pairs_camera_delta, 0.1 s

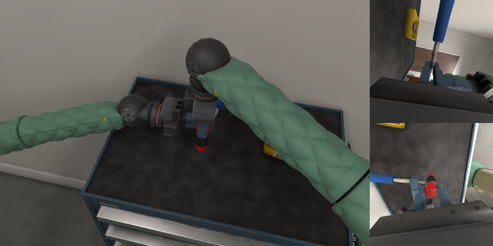R 44 10 836, 0 64 77, -10 77 -63, 29. L 64 3 894, 97 18 -15, 0 -63 -77, 10. Camera 817, 0 -64 -77

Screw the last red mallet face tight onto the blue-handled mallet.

R: position x=+0 y=+0 z=+1 rotation rx=+0.4 ry=+17.0 rz=+19.9 grip=-29 | L: position x=-1 y=+0 z=-1 rotation rx=+0.0 ry=+0.2 rz=+0.0 grip=-10
